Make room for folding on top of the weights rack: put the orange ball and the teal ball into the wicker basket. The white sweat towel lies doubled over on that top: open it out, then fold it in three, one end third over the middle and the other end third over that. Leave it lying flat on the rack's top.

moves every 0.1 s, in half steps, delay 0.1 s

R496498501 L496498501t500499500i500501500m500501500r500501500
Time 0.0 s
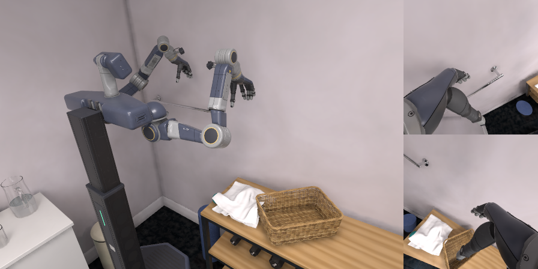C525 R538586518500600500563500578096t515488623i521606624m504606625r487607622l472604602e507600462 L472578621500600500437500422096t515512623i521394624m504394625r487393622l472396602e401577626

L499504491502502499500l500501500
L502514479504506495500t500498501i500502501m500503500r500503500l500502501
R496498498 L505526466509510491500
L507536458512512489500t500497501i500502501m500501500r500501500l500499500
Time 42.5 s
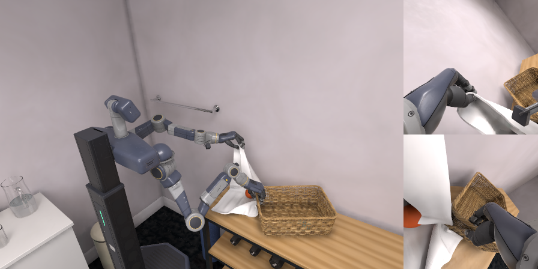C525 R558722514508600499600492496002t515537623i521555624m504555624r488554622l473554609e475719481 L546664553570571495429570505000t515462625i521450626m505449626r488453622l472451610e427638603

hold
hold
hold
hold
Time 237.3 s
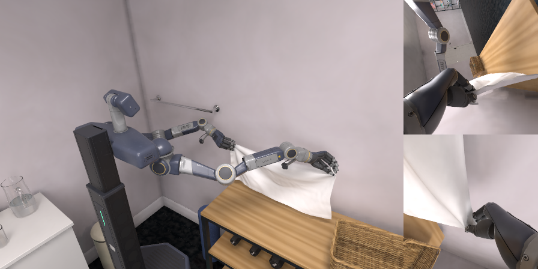C525 R638671489566553446563500577000t517545625i524558627m504551625r488547622l472549609e515658483 L535679579586550494507500600000t516460625i522448626m503451625r488453622l472451610e420667612

hold
hold
hold
hold
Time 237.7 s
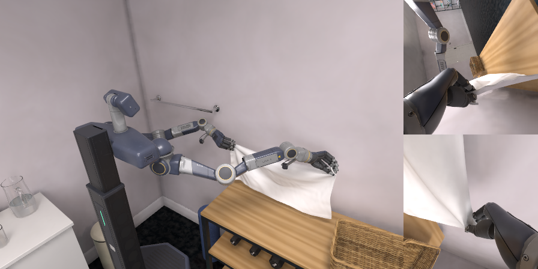C525 R638671489566553446563500577000t517545625i524558627m504551625r488547622l472549609e515658483 L535679579586550494507500600000t516460625i522448626m503451625r488453622l472451610e420667612

hold
hold
R500496503499500498500 L501498504
R505498506498500497500 L503498508
R505500511496500495500 L504500509
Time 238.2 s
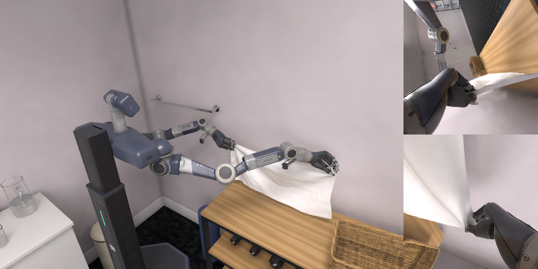C525 R639671489566552446563500577000t517545625i524558627m504551625r488547622l472549609e516658484 L536679580586550494507500600000t516460625i522448626m503451625r488453622l472451610e420666611

R505502511496500495500 L503502508
R503502508496500495500 L503502508
R502502506495500494500 L502502506
R499504506495500494500 L501502504
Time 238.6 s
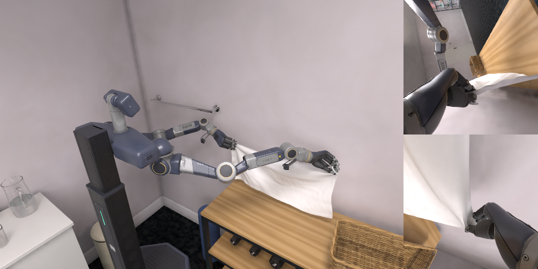C525 R641672492568547444564500577000t517545625i524558627m504551625r488547622l472549609e516658486 L537680581586550493507501600000t516460625i522448626m503451625r488453622l472451610e422665610

R499504506496498495500 L499502506
R497502502496498495500 L498504504
R496504501 L496504501
R492508496500500500500 L492508496
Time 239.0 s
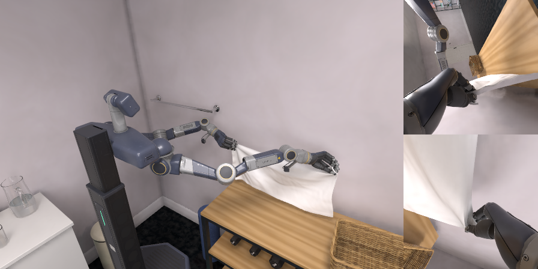C525 R642673492570544444563500578000t517545625i524558627m504551625r488547622l472549609e516660486 L538681582586550493507501600000t516460625i522448626m503451625r488453622l472451610e422665609

R490512493502500503500 L490512493
R485514486502500503500 L487516489
R483518483502500503500 L485520486
R481522481505502504500 L483522483e490516507
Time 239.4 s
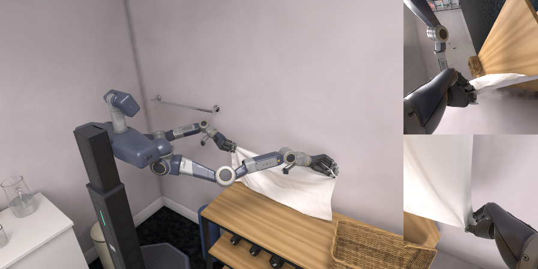C525 R640677490568547444563501578000t517545625i524558627m504551625r488547622l472549609e514663483 L536685580587550494507500600000t516460625i522448626m503451625r488453622l472451610e420669610

R480524482505500504500 L481524481503500500500
R479524481507500503500 L483524483507504500500
R479526481510500500500 L481526481512508499500
R479528478509500499500 L479528478514510499500
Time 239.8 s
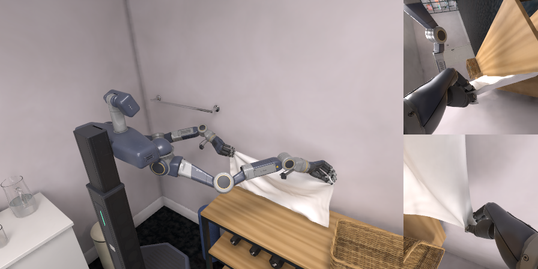C525 R636684485567552447563497578000t517545625i524558627m504551625r488547622l472549609e511669478 L532691575586550494511494599000t516460625i522448626m503451625r488453622l472451610e418672611

R480532475509498499500 L478530476514510499500
R477534475510498497500 L476532478514510499500
R476536473510500497500 L476534478514510499500
R473536470512500499500 L475538476514510499500
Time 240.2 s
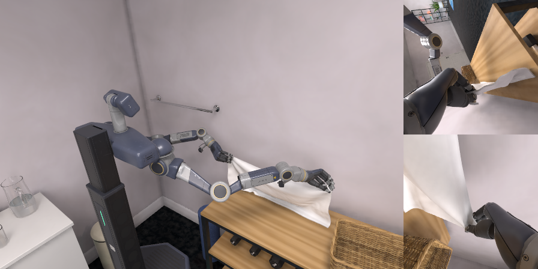C525 R632692480568554451562491578000t517545625i524558627m504551625r488547622l472549609e506677473 L528698571586551493518484597000t516459625i522448626m503451625r488453622l472451610e416675611

R472538471512500499500e475530476 L474540474514510499500
R470540470509500499500 L473538473514510499500e495508504
R472538468509498499500 L473536470516510501500
R472536468512498499500 L473536473516510501500
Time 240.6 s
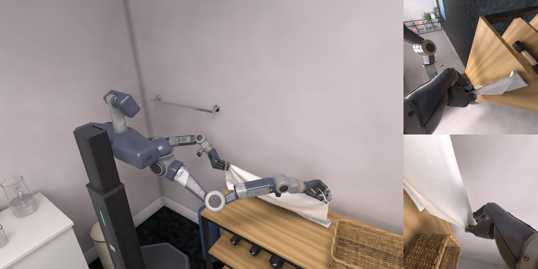C525 R626701474569557456562484577000t517545625i524558627m504551625r488547622l472549609e500684468 L523707565585552492525473593000t516459625i522448626m503451625r488453622l472451610e415678612

R471538467512500499500 L474538474514510499500
R469538468512500499500 L475534476516510498500
R472536471510498497500 L474532474516510498500
R474534472509498499500 L474530474514510499500
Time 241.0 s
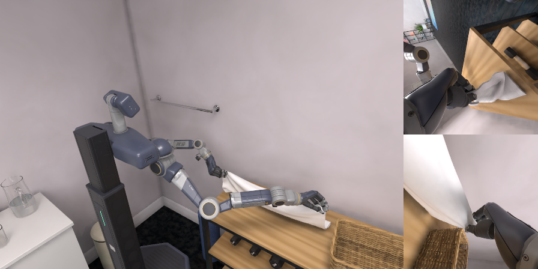C525 R621710467570560462561477576000t517545625i524558627m504551625r488547622l472549609e494691465 L518715559585552492531462587000t516459625i522448626m503451625r488453622l472451610e413680612

R476532470509500499500 L476530478513510501500
R476532470510500497500 L476528478512508499500
R474532472509500496500 L477526475510506500500e500500500
R476530473508500497500 L478526476510506500500
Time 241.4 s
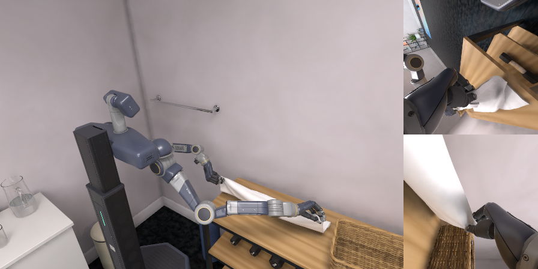C525 R615718460571562467560470574000t517545625i524558627m504551625r488547622l472549609e489696465 L513723553584553491537454581000t516459625i522448626m503451625r488453622l472451610e413681611

R477528475508498497500 L478526476510508500500
R477526475508498497500 L478526476509506499500
R477526475506500495500 L480522475509506499500
R477526475506500495500 L481520477509506499500
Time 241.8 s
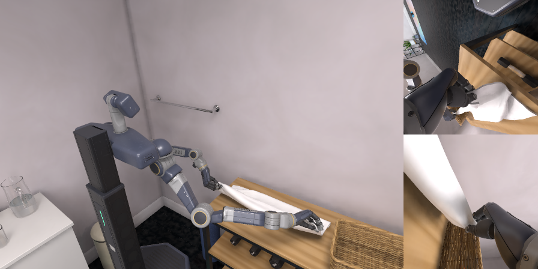C525 R612724455573562470559465573000t517545625i524558627m504551625r488547622l472549609e485700466 L510728549584553491540449576000t516459625i522448626m503451625r488453622l472451610e413682611

R477526475508500497500 L481520477507506500500
R478524476508500497500 L480522480508506501500
R478524476506500498500 L481520481510506500500
R480520480506498498500 L481518481507504500500
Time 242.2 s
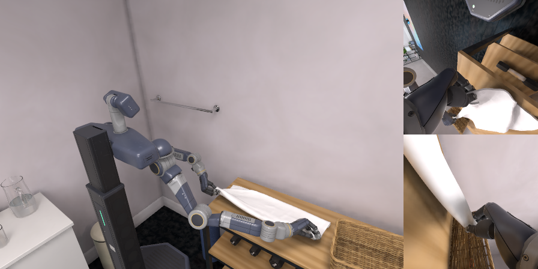C525 R607731449574562474558460571000t517545625i524558627m504551625r488547622l472549609e483702467 L506733544584554491544444570000t517459625i522448626m503451624r488453622l472451610e414683609

R481520481506498495500 L481518481507504500500
R481520481505500496500 L483516483507506500500e505496494
R483520480506500498500 L483514483507506500500
R483518480506500498500 L484514485506504498500
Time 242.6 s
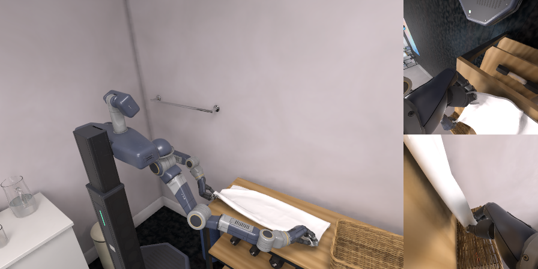C525 R604735446576561477557456570000t517545625i524558627m504551625r488547622l472549609e483702468 L503737540584554490546440566000t517459625i522448626m503451624r488453622l472451610e414683608

R481516481505500496500 L484516485507504500500
R483514483505500496500 L485514486507504500500
R484514485506500498500 L485512486504504499500
R487512485 L486510488504504499500
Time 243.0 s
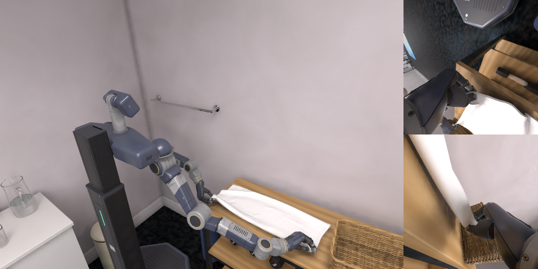C525 R601739442577560480556452568000t517545625i524558627m504551625r488547622l472549609e483702467 L500740537584554490548437562000t517459625i522448626m503451624r488453622l472451610e415684607

R488508487503500498500 L487506489504502499500
R493502493 L493502493503502500500
L496500498
hold
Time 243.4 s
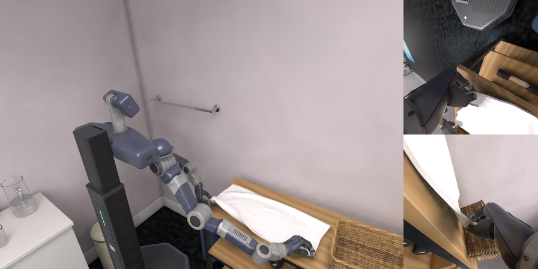C525 R600741440578560481555450567000t517545625i524558627m504551625r488547622l472549609e483701467 L499741536583555490549436560000t517459625i522448626m503451624r488453622l472451610e415684606

R496498501
hold
L497498500502500499500
hold
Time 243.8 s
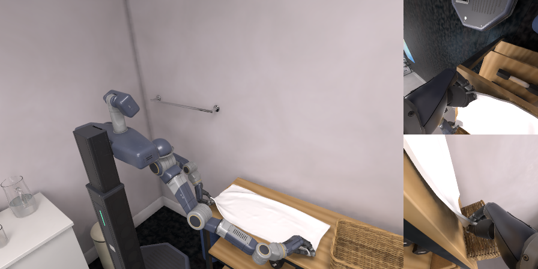C525 R600741440578560481555450567000t517545625i524558627m504551625r488547622l472549609e483701467 L499741536583554490549436559000t517459625i522448626m503451624r488453622l472451610e415684606

hold
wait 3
R498494501 L498498501
R503484508498500501500 L501492504497498500500
R508472514494500502500 L504486509494496499500
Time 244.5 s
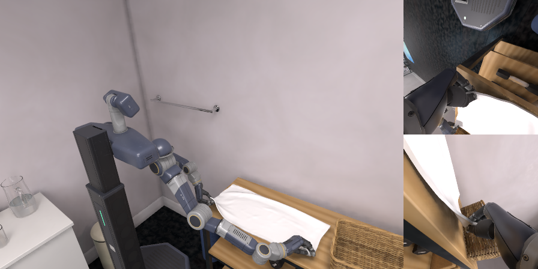C525 R600740441577560480555451567000t517545625i524558627m504551625r488547622l472549609e483702467 L499741536583554491548436560000t517459625i522448626m503451624r488453622l472451610e415684606

R511462519494500502500e492504496 L508482514493496500500
R514460522492500503500 L511478515493496500500
R516458523492500503500 L512476516493494500500
R518456524492502503500 L512474516493494500500
